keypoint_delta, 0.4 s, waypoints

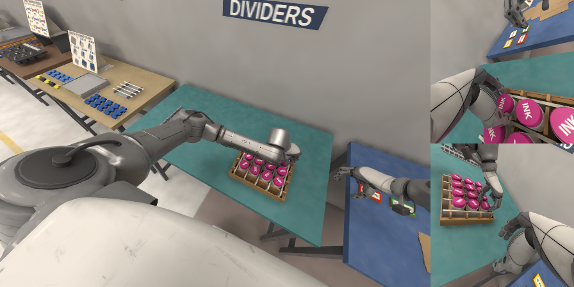R 517 562 200, 0 100 0, -26 0 96, 55, tips 13 15 134, 26 86 136, 7 87 135, -11 43 71. L 355 645 359, 1 100 -1, -97 0 -26, 41, tips 14 -21 134, 26 -78 136, 7 -79 135, -11 -47 60. Base. Camera 734, 0 80 59, 100 0 0

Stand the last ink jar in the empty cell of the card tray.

R501500501499500496497500504t500500500i500500500m500499500r499500499 L501494499491500500505500504t499505500i500494500m500494500r500501500 B500500499
